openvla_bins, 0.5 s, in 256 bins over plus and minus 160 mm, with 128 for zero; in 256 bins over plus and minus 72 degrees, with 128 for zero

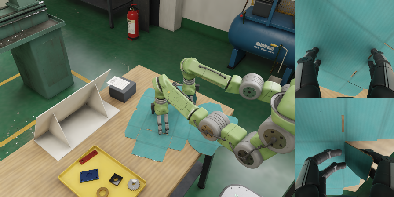R 232 26 1455, 10 76 65, 30 -64 71, 27, tips 18 -13 131, 18 29 131, -18 31 130, -18 -4 130. L 63 120 1358, 0 74 67, 23 66 -72, 126, tips 19 74 147, 18 -74 147, -18 -74 146, -18 74 147. Base. Camera 1018, 0 -74 -67

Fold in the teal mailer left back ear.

128 126 125 128 128 128 49 128 129 128 128 128 128 128 128 128 128 128 128 128 128 128 128 128 128 236 127 128 128 128 128 128 128 127 129 128 128 128 128 128 128
